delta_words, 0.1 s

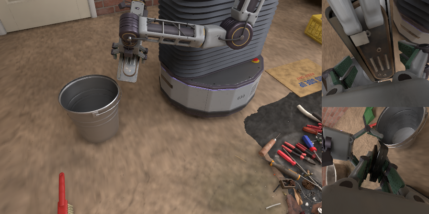R -124 470 935, -14 70 -70, -12 69 71, 24. L -140 529 872, -13 83 54, 99 17 -2, 112. Camera 930, 0 70 72, 100 0 0

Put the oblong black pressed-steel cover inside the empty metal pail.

R left 1 up 3 tipaway 0 close 24 L right 4 up 19 near 13
